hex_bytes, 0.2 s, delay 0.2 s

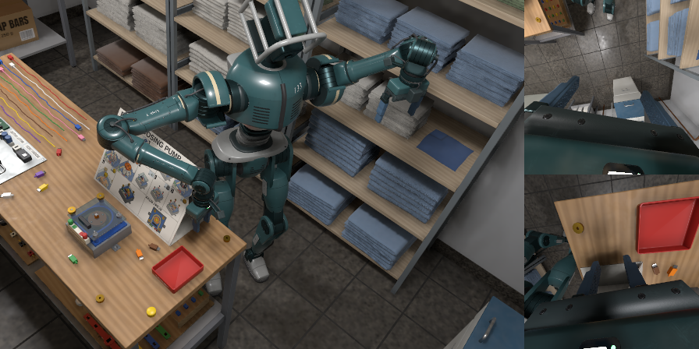R -46 1234 927, -1 100 0, -57 0 -82, 41. L 497 815 1064, 0 100 0, 91 0 41, 110. Base. Camera 2206, 9 72 69, 99 -12 0

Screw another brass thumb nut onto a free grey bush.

96972792B80681450E9FE800800800800800800000800800800
